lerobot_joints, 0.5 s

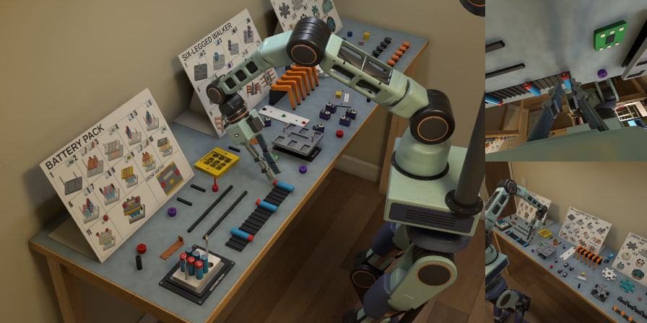R joints -7 56 -22 84 20 82 -6, 430 -21 56, -59 16 -79, -27 -96 0, 21. Torso joints 405. Base. Camera 150 1352 1173, 21 -76 -61, -96 -26 1
{"j1.pos": -7.4, "j2.pos": 56.0, "j3.pos": -21.5, "j4.pos": 84.4, "j5.pos": 20.5, "j6.pos": 82.2, "j7.pos": -6.0, "grip.pos": 15, "t1.pos": 404.6, "forward.pos": 0.0, "left.pos": 0.0, "turn_left.pos": 0.0}

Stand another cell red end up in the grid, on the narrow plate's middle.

{"j1.pos": -6.7, "j2.pos": 59.3, "j3.pos": -20.6, "j4.pos": 83.5, "j5.pos": 21.1, "j6.pos": 79.6, "j7.pos": -6.3, "grip.pos": 15, "t1.pos": 404.7, "forward.pos": 0.1, "left.pos": 0.0, "turn_left.pos": 0.0}
